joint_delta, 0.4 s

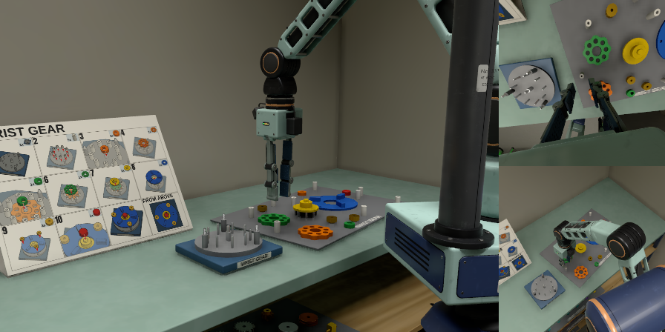R joints -30 28 9 105 -6 47 0, 411 288 112, 0 0 -100, 67 -74 0, 34. Torso joints 381. Base. Camera -691 492 386, 97 -12 -19, -12 -99 0

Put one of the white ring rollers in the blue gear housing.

R495533494506494462510500 B500500500
